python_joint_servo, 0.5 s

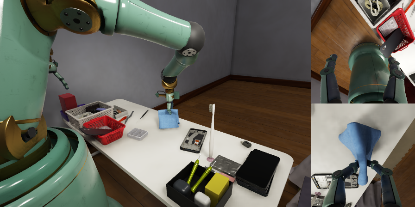R joints 71 66 -82 83 74 -56 40, 432 -365 67, 5 -2 -100, 94 -33 6, 1, tips 0 -7 94, 0 5 94. L joints 79 40 -69 132 -109 105 -5, 354 82 232, 0 0 -100, 0 -100 0, 83, tips 0 50 96, 0 -49 97. Torso joints 22. Camera -278 -316 383, 93 2 -35, 0 -100 -6
right.servo_j([1.231, 1.160, -1.437, 1.446, 1.291, -0.974, 0.692])
right.gripper.move(0.001)
right.move_thumb(0.000, -0.007, 0.094)
right.move_index(0.000, 0.005, 0.094)
left.servo_j([1.379, 0.700, -1.204, 2.305, -1.905, 1.835, -0.091])
left.gripper.move(0.083)
left.move_thumb(0.000, 0.050, 0.096)
left.move_index(0.000, -0.049, 0.097)
torso.move(0.022)

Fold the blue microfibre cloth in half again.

right.servo_j([1.101, 1.342, -1.443, 1.797, 0.732, -0.760, 1.209])
right.gripper.move(0.000)
right.move_thumb(0.000, 0.008, 0.086)
right.move_index(0.000, -0.014, 0.081)
